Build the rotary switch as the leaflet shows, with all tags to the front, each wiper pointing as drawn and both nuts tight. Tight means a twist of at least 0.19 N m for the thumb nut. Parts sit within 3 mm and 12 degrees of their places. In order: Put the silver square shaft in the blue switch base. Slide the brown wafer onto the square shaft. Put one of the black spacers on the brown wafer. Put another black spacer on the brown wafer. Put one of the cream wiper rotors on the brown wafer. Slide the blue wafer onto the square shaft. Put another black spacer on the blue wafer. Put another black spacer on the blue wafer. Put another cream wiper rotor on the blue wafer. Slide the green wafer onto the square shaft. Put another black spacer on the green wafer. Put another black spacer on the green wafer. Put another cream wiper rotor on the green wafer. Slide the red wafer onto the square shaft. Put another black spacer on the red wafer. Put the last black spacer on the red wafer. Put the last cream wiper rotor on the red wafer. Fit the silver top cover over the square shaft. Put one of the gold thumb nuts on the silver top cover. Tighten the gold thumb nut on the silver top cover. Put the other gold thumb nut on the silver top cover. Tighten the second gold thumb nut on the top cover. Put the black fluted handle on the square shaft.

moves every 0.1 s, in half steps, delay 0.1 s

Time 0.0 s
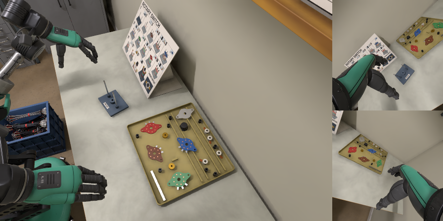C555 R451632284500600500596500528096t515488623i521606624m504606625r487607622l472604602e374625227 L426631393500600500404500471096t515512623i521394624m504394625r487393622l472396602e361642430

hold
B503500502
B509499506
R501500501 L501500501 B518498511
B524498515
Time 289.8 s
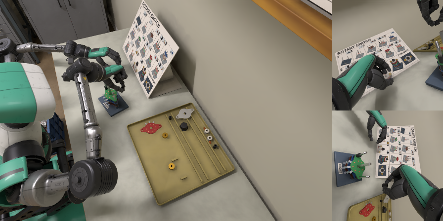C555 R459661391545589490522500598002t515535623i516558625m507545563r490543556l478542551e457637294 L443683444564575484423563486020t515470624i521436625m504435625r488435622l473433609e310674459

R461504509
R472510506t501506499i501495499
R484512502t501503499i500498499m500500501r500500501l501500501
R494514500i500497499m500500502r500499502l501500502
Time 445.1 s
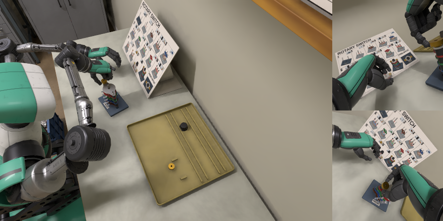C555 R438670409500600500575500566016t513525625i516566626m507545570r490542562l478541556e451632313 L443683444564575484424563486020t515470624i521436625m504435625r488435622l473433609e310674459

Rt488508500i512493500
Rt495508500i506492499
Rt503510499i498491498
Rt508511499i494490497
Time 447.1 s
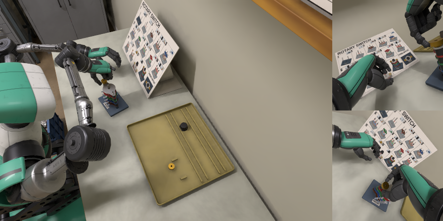C555 R438670409500600500575500566016t512525625i518566626m507545570r490542562l478541556e451632313 L443683444564575484424563486020t515470624i521436625m504435625r488435622l473433609e310674459

Rt492508500i508492500
Rt500509500i501492499
Rt506510500i495490498
Rt508510499i493490497
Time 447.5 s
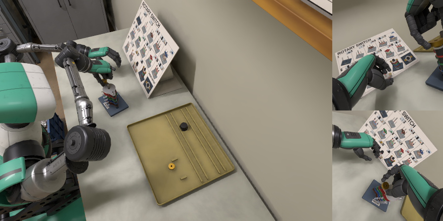C555 R438670409500600500575500566004t499533625i530558626m507545570r490542562l478541556e451632313 L443683444564575484423563486020t515470624i521436625m504435625r488435622l473433609e310674459

Rt509505500i495492498
Rt509505499i495493497
Rt510504499i495493497
Rt510505498i494493496
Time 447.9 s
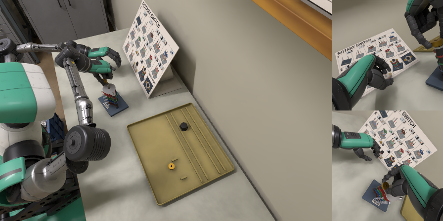C555 R438670409500600500575500566002t503534625i528558626m507545570r490542562l478541556e451632313 L443683444564575484423563486020t515470624i521436625m504435625r488435622l473433609e310674459

Rt510506498i494492496
Rt511507498i494492497
Rt510508498i494491497
Rt509509497i495491497
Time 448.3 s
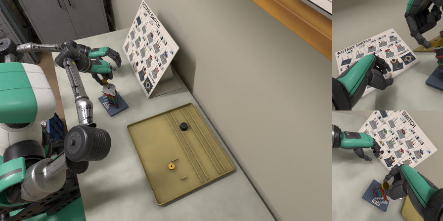C555 R438670409500600500575500566008t508530625i522561626m507545570r490542562l478541556e451632313 L443683444564575484423563486020t515470624i521436625m504435625r488435622l473433609e310674459

Rt507510497
Rt502499500i498501500
Rt501496500i500504500
Rt499496500i501504500
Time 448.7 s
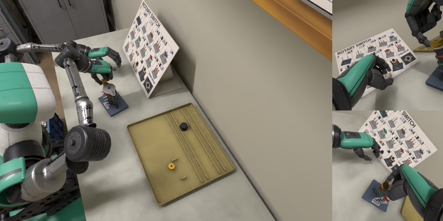C555 R438670409500600500575500566011t514528625i515563626m507545570r490542562l478541556e451632313 L443683444564575484423563486020t515470624i521436625m504435625r488435622l473433609e310674459

R500500500t495498500i506502500
Rt489502500i511498500
Rt486506500i513494500
Rt489508499i510492499
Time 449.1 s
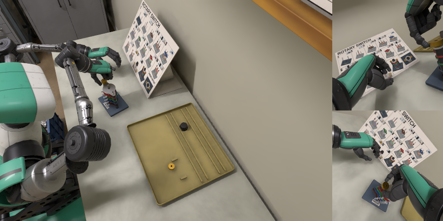C555 R438670409500600500575500566016t509524625i521566626m507545570r490542562l478541556e451632313 L443683444564575484424563486020t515470624i521436625m504435625r488435622l473433609e310674459

Rt496509499i503492499
Rt504510499i497491498
Rt508510500i494490498
Rt509506500i495492498
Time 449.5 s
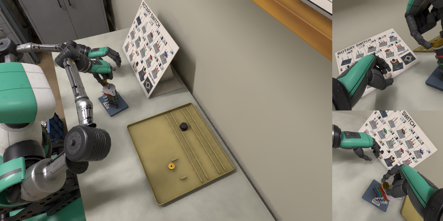C555 R438670409500600500575500566002t500534624i529557625m507545570r490542562l478541556e451632313 L443683444564575484423563486020t515470624i521436625m504435625r488435622l473433609e310674459

Ri495493498
hold
Rt509505499i495493497
Ri495493497
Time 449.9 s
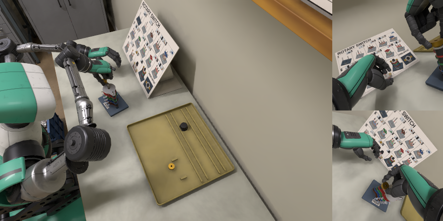C555 R438670409500600500575500566003t503534625i527558626m507545570r490542562l478541556e451632313 L443683444564575484423563486020t515470624i521436625m504435625r488435622l473433609e310674459

Rt510506499i495493497
Ri495493497
Rt509507498
Ri496492497
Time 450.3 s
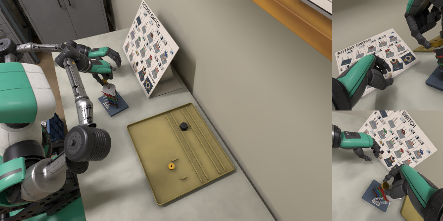C555 R438670409500600500575500566007t507531625i522561626m507545570r490542562l478541556e451632313 L443683444564575484423563486020t515470624i521436625m504435625r488435622l473433609e310674459

Rt502498499i499500499
Rt500496500i501503500
Rt499495500i502504500
Rt497497500i503502500
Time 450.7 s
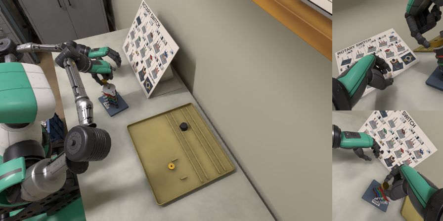C555 R438670409500600500575500566011t509528624i520563626m507545570r490542562l478541556e451632313 L443683444564575484423563486020t515470624i521436625m504435625r488435622l473433609e310674459

Rt494501500i506499500
Rt491505500i508496500
Rt492506500i508494500
Rt496507500i503494499
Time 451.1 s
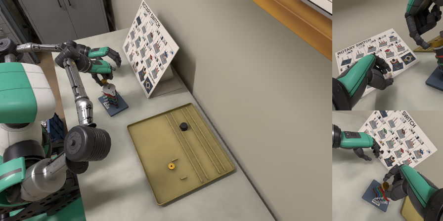C555 R438670409500600500575500566012t503527625i527563626m507545570r490542562l478541556e451632313 L443683444564575484423563486020t515470624i521436625m504435625r488435622l473433609e310674459

Rt503508500i498492499
Rt508510499i494490497
Rt509509499i494490497
Rt508505500i495493498
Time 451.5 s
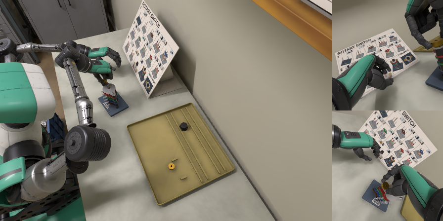C555 R438670409500600500575500566000t501535625i529556626m507545570r490542562l478541556e451632313 L443683444564575484423563486020t515470624i521436625m504435625r488435622l473433609e310674459

hold
Rt508505500
hold
hold
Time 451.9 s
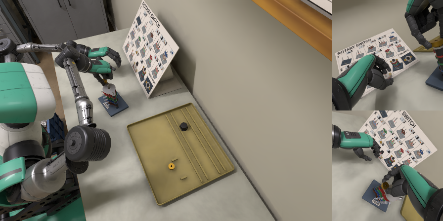C555 R438670409500600500575500566002t502534625i527558626m507545570r490542562l478541556e451632313 L443683444564575484424563486020t515470624i521436625m504435625r488435622l473433609e310674459

Rt507506499i496493497
hold
Rt508506499
hold
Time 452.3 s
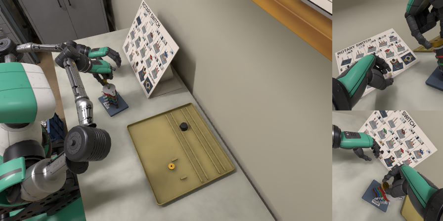C555 R438670409500600500575500566004t503533625i526559626m507545570r490542562l478541556e451632313 L443683444564575484423563486020t515470624i521436625m504435625r488435622l473433609e310674459

Rt503506499i499493498
Rt498500500i502499499
Rt496497500i504502500
Rt498496500i502503500
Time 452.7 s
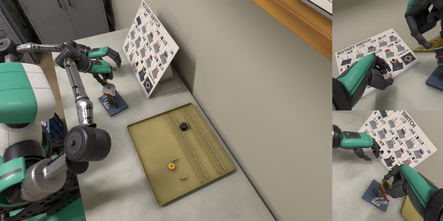C555 R438670409500600500575500566004t503533625i527559626m507545570r490542562l478541556e451632313 L443683444564575484423563486020t515470624i521436625m504435625r488435622l473433609e310674459

Rt503494500i496505500
Rt509494500i491506500
Rt512495500i488505500
Rt499501500i501500500
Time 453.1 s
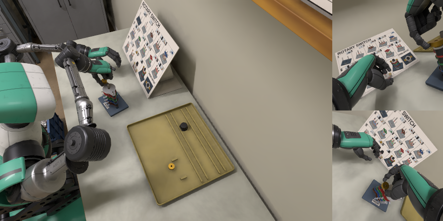C555 R438670409500600500575500566012t505527625i524564626m507545570r490542562l478541556e451632313 L443683444564575484424563486020t515470624i521436625m504435625r488435622l473433609e310674459

Rt502500500i498501500m500499502r500499501l500500501
Rt504500499i497502499m499499504r500498503l500500502
Ri493503499
Rt504502500i496501500r500500503l501498503
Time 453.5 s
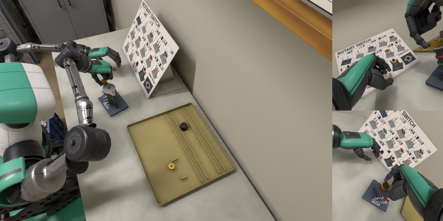C555 R438670409500600500575500566014t510526625i519566626m507544572r490540563l478541557e451632313 L443683444564575484423563486020t515470624i521436625m504435625r488435622l473433609e310674459

Rt501505500i498496500
hold
Rt501500500i500494500
Ri501494500
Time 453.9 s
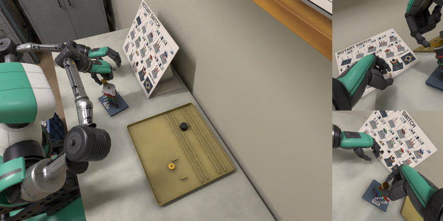C555 R438670409500600500575500566012t514528625i515565626m506544574r490540566l479539560e451632313 L443683444564575484424563486020t515470624i521436625m504435625r488435622l473433609e310674459

Rt501502500i500498500
Rt501508498i501496498m500500499r500500499l500500499
Rt500509498i500495498m500500497r500500497l500500497
Rt501510498i501494498
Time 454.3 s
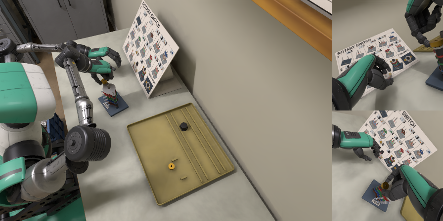C555 R438670409500600500575500566011t515528625i516563625m506544574r490540566l479539559e451632313 L443683444564575484423563486020t515470624i521436625m504435625r488435622l473433609e310674459

Ri501493498m500500497r500500497
Rm500500497r500500497l501500497
Rm500500497
Ri501493498m500500497r500500497
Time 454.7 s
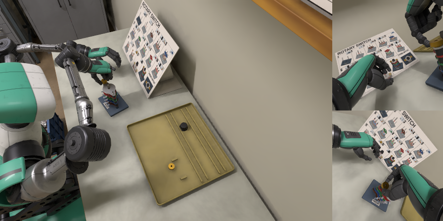C555 R438670409500600500575500566010t515529625i516563625m506544569r490540561l479539555e451632313 L443683444564575484423563486020t515470624i521436625m504435625r488435622l473433609e310674459

Rt501509498m500500497r500500497l500501498
Rm500500497
Rt501510498i501492498m500500497r500501498
Rl500501499
Rm500501498l500501499
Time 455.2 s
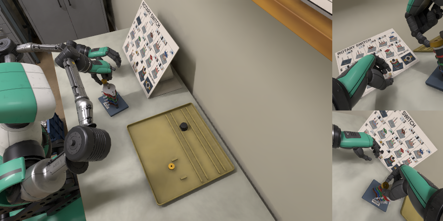C555 R438670409500600500575500566010t515529625i516563625m506544566r490541559l479540553e451632313 L443683444564575484423563486020t515470624i521436625m504435625r488435622l473433609e310674459

Rr500501499l500501499
Rr499501499l500501499
Rm500500499r499501498
Ri501491498
Rr500501499l500500499
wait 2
Rt501508498i501493498m500500501r500500501l500500501
Rt500498500i500502500m500500502r500499502l500500502
Rt500495500i501505500m500500503
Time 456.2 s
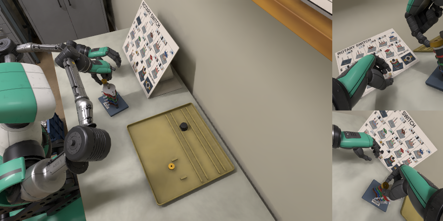C555 R438670409500600500575500566010t515528625i515563626m506545564r490542557l478541552e451632313 L443683444564575484424563486020t515470624i521436625m504435625r488435622l473433609e310674459

Rt495496500i504504500m500500503r500499502l501499502
Rt490500500i510500500r500500502l501499502
Rt486505500i513495500m500500502r500500502
Rt488508500i512493500r500500502
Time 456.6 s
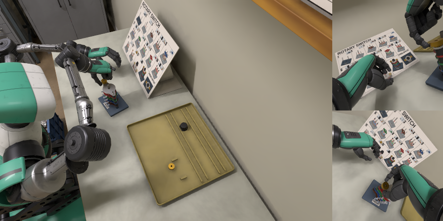C555 R438670409500600500575500566016t508525625i522566626m506545567r490541560l478540554e451632313 L443683444564575484423563486020t515470624i521436625m504435625r488435622l473433609e310674459

Rt495509500i505492500m500500502l500500501
Rt503510500i498491499
Rt508511499i494489497r500500501l500500501
Rt509506500i494492498m500500501
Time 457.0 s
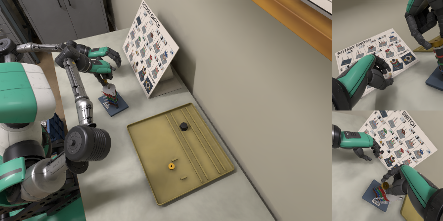C555 R438670409500600500575500566001t501535625i529557626m506545569r490541561l478540555e451632313 L443683444564575484423563486020t515470624i521436625m504435625r488435622l473433609e310674459

hold
Rt509504499i495493497
Rt509505499i494493497r500500501
Rt511505498i494493496l500500501
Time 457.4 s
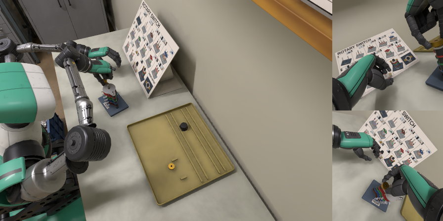C555 R438670409500600500575500566003t503534625i527558626m506545570r490541562l478540556e451632313 L443683444564575484423563486020t515470624i521436625m504435625r488435622l473433609e310674459

Rt511506498i493493497
Rt511507498i494492497
Rt511508498i495491497
Rt510510497i497491497
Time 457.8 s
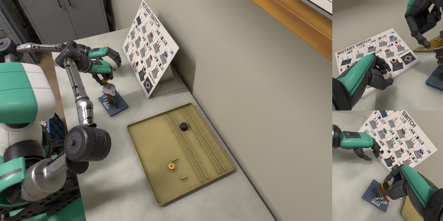C555 R438670409500600500575500566009t509529625i518562626m506545570r490541563l478540557e451632313 L443683444564575484423563486020t515470624i521436625m504435625r488435622l473433609e310674459

Rt506500500i498501500m500500501
Rt504498500i499503500
Rt503496500i499505500
Rt499497499i501503499
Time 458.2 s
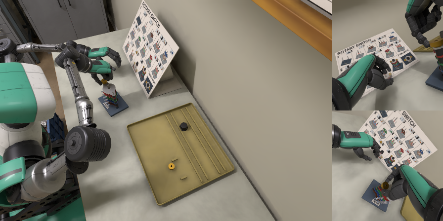C555 R438670409500600500575500566013t515527625i515565626m506545570r490541563l478540557e451632313 L443683444564575484424563486020t515470624i521436625m504435625r488435622l473433609e310674459

Rt492499500i507501500
Rt486503500i513497500
Rt484507500i514493500
Rt491509500i509492500
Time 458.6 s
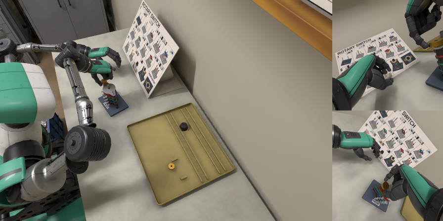C555 R438670409500600500575500566013t503527625i527564626m506545571r490541563l478540557e451632313 L443683444564575484423563486020t515470624i521436625m504435625r488435622l473433609e310674459

Rt499510500i501491499
Rt507511499i495490498
Rt509510499i494490497
Rt509505500i495493498
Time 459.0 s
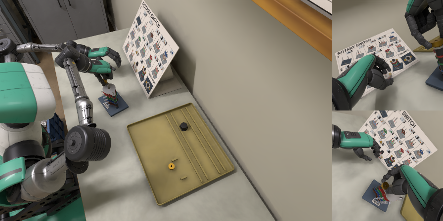C555 R438670409500600500575500566001t501535625i529557626m506545571r490541563l478540557e451632313 L443683444564575484423563486020t515470624i521436625m504435625r488435622l473433609e310674459

Rt509505500i495493498
Rt509505499i494494497
Rt510505499i494494497
Rt511506498i494493497
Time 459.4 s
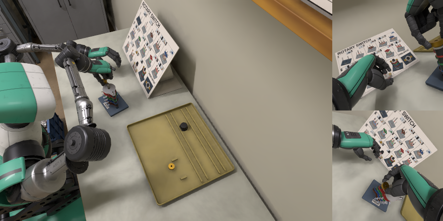C555 R438670409500600500575500566005t504532625i526559626m506545571r490541563l478540557e451632313 L443683444564575484424563486020t515470624i521436625m504435625r488435622l473433609e310674459

Rt511507498i494493497
Rt511509497i494492497
Rt510510497
Ri498491497
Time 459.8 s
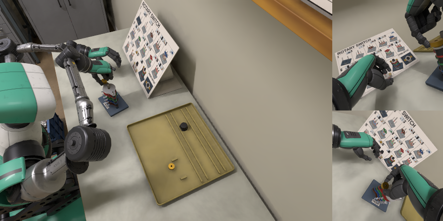C555 R438670409500600500575500566010t512529625i518562626m506545571r490541563l478540557e451632313 L443683444564575484423563486020t515470624i521436625m504435625r488435622l473433609e310674459

Rt503499500i498502500
Rt502496500i499505500
Rt500496500i499505500
Rt495498500i504503500
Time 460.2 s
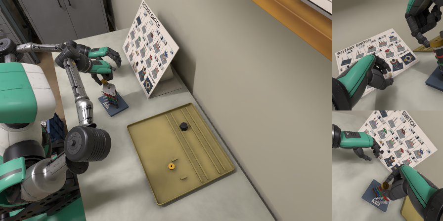C555 R438670409500600500575500566014t515526625i515565626m506545571r490541563l478540557e451632313 L443683444564575484423563486020t515470624i521436625m504435625r488435622l473433609e310674459

Rt488502500i510499500
Rt485506500i515494500
Rt489508500i512492500
Rt496509499i505492499
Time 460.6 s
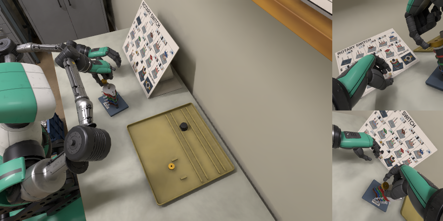C555 R438670409500600500575500566012t502528626i528563626m506545571r490541563l478540557e451632313 L443683444564575484423563486020t515470624i521436625m504435625r488435622l473433609e310674459

Rt504510499i497491498
Rt508511499i494490497
Rt509505500
Ri495493498
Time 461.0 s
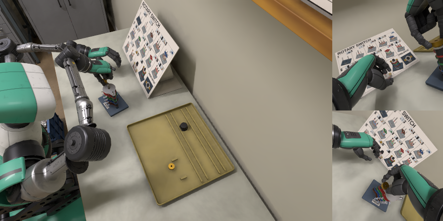C555 R438670409500600500575500566000t502536625i528557625m506545571r490541563l478540557e451632313 L443683444564575484423563486020t515470624i521436625m504435625r488435622l473433609e310674459

Rt509504500i495494498
R499500499t510505499i494494497
Rt511505498i494494497
Rt511506498i493493497
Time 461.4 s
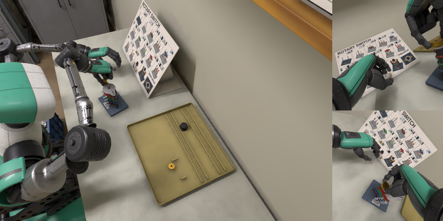C555 R438670409500600500575500566004t505533625i525560626m506545571r490541563l478540557e451632313 L443683444564575484423563486020t515470624i521436625m504435625r488435622l473433609e310674459

Rt511507498i493492497
Rt511508497
hold
Rt505499500i499501500
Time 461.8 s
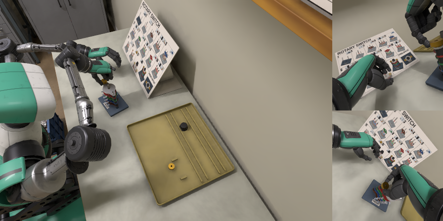C555 R438670409500600500575500566010t512529625i516562626m506545571r490541563l478540557e451632313 L443683444564575484423563486020t515470624i521436625m504435625r488435622l473433609e310674459

Rt503497500i499504500
Rt503496500i499505500
Rt498497500i502503500
Rt490500500i508500500
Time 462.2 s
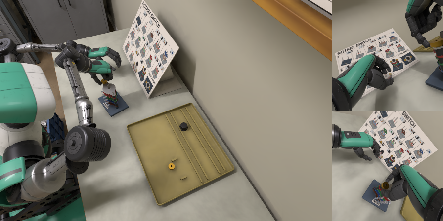C555 R438670409500600500575500566016t516525625i516567626m506545571r490541563l478540557e451632313 L443683444564575484424563486020t515470624i521436625m504435625r488435622l473433609e310674459

Rt485504500i513496500
Rt485508500i513493500
Rt492508500i507492500
Rt501510500i500491499
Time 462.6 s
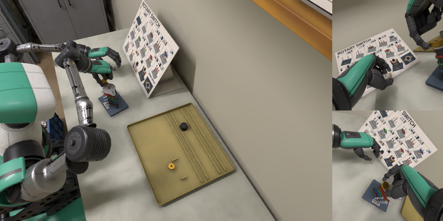C555 R438670409500600500575500566008t499530625i530561626m506545571r490541563l478540557e451632313 L443683444564575484423563486020t515470624i521436625m504435625r488435622l473433609e310674459

Rt508511499i495489497
Rt509510499i494490497
Rt509505500i495493498
Rt509504499i495493497
